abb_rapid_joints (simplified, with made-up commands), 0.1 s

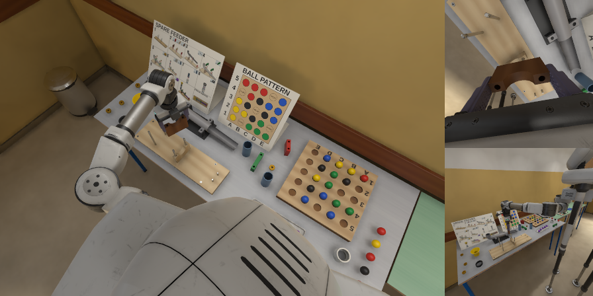R joints -96 103 93 96 77 86 -54, 598 387 982, -1 -1 -100, 81 -58 0, 90. Torso joints 664. Base. Camera 188 20 1770, 42 18 -89, 37 -93 -1
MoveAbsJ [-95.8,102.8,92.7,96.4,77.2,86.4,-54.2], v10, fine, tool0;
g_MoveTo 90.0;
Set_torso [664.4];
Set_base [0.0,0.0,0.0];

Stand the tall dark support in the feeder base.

MoveAbsJ [-94.3,102.5,94.5,85.6,77.4,87.1,-55.8], v500, fine, tool0;
g_MoveTo 80.0;
Set_base [-0.1,0.2,0.0];
